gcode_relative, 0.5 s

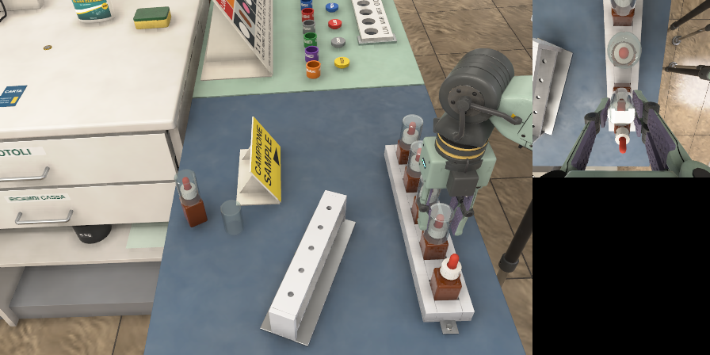R 471 154 111, 0 0 -100, -100 1 0, 35. Base. Camera 697 639 715, 5 -70 -71, -100 1 -8

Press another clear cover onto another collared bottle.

G91 G1 X-0.9 Y0.7 Z-4.4 A0.0 B0.0 C0.0 S25.7
